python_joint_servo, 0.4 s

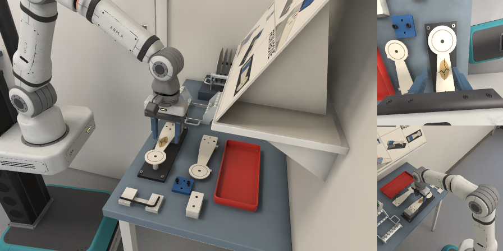R joints 15 19 101 0 60 82, 546 -131 78, -1 0 -100, -99 13 1, 56. Torso joints 371. Camera 663 -742 553, -7 82 -57, 99 12 4
arm.servo_j([0.262, 0.338, 1.764, -0.002, 1.050, 1.440])
arm.gripper.move(0.056)
torso.move(0.371)

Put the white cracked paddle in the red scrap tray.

arm.servo_j([0.250, 0.315, 1.800, -0.001, 1.039, 1.452])
